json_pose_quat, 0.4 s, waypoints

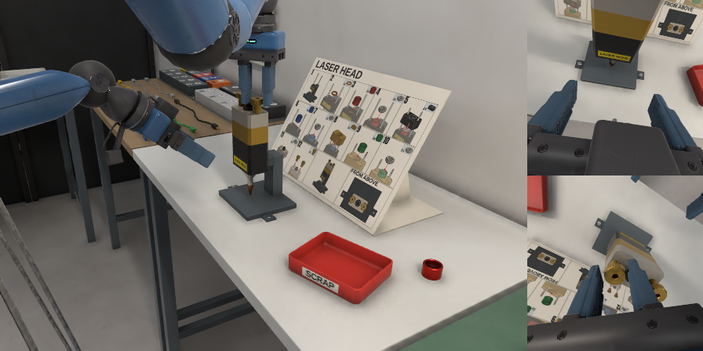R 543 153 241, 0 0 -100, -50 87 0, 34. L 427 198 149, 75 -13 -65, -17 -99 0, 94. Base. Camera 15 -511 453, 58 71 -40, 77 -63 0
{"right": {"position": [0.543, 0.153, 0.241], "rotation": [0.000, 0.259, -0.966, 0.000], "gripper": 0.034}, "left": {"position": [0.427, 0.198, 0.149], "rotation": [0.035, 0.904, -0.078, 0.419], "gripper": 0.094}, "base": [0.000, 0.000, 0.000]}

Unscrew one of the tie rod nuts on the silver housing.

{"right": {"rotation": [0.001, -0.214, -0.977, 0.001]}}
